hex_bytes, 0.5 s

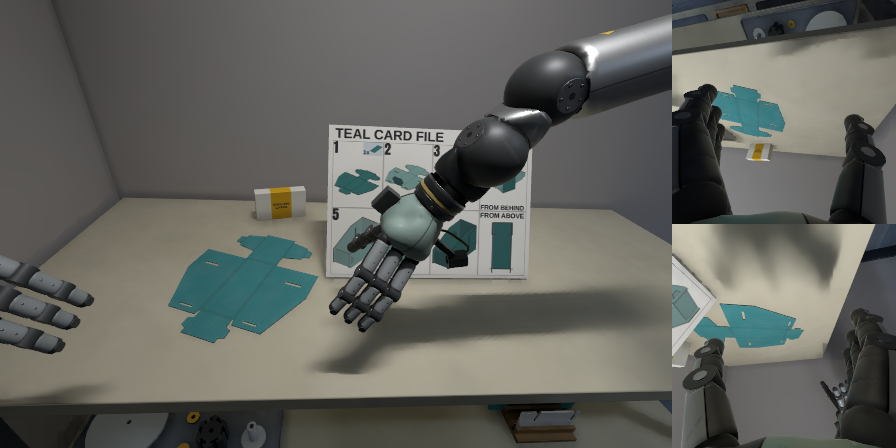R 43 291 345, -57 82 4, -7 0 -100, 126, tips 0 -75 145, 23 74 147, 0 74 147, -23 74 147. L -328 258 225, 19 91 38, -97 12 20, 126, tips 0 76 145, 23 -74 147, 0 -74 147, -23 -74 147. Base. Camera 409, 3 52 86, 100 -6 0

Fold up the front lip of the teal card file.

8008008008008008000008008008008008008008008008008008008006E76B69028937A5936000800800800800800800800800800800800800800800800
